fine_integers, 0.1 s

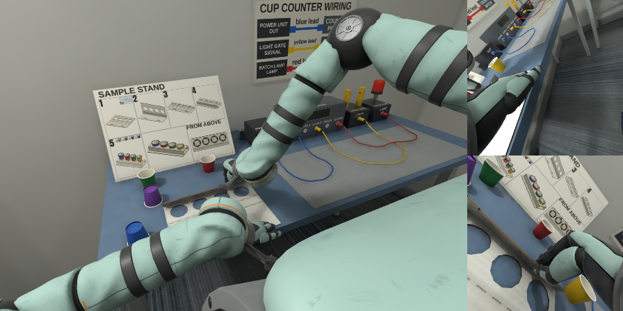R 567 6 28, 29 0 -96, 96 1 29, 0, tips 14 31 104, 18 41 105, 4 42 105. L 329 32 -3, -11 -6 -99, -69 72 3, 24, tips 46 -87 62, 22 -120 81, 4 -129 86. Base. Camera 53 185 444, 80 -31 -51, -38 -93 -4
56680,558,2831,20536,20726,3097,0,1355,3105,10356,1823,4076,10508,423,4153,10463,32862,3150,-337,11215,-28012,181,2442,4648,-8741,6245,2216,-12030,8123,447,-12857,8625,0,0,0

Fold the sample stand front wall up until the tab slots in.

56182,539,2096,20336,20522,3458,19,1725,5843,8883,1563,2133,9484,423,3153,9863,32925,3289,-920,11313,-27776,-361,983,4672,-8775,6270,2214,-12033,8117,-167,-11838,9616,0,-1,0
